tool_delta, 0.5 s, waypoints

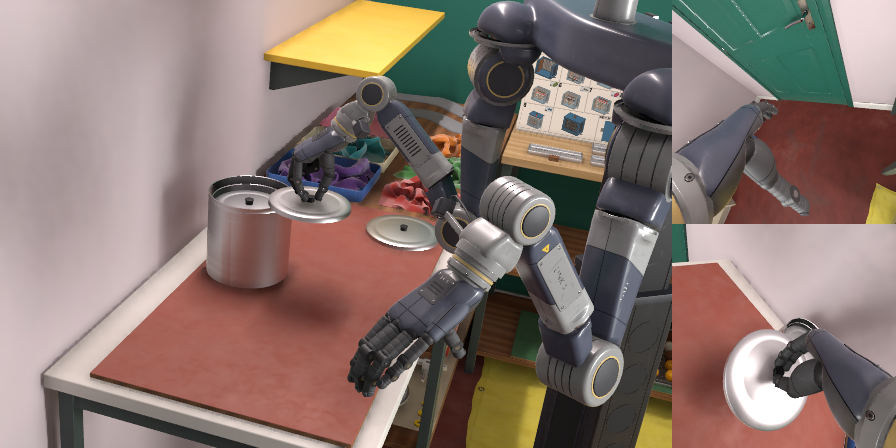R 15 680 1599, 4 100 1, -100 4 1, 11, tips 15 34 125, 24 60 126, 7 59 125, -10 43 56, -22 42 51. L 147 609 906, 0 100 0, 86 0 50, 96, tips 15 29 113, 21 -123 113, 4 -123 114, -13 -124 111, -29 -119 91. Base. Camera 910, 4 42 91, 100 -9 0

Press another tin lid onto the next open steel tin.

R449584498501499500489t502512496i498492498m499497499r500500500l500500500 L500500500t499500500i500500500m500500500r500500500l500499499 B500500500
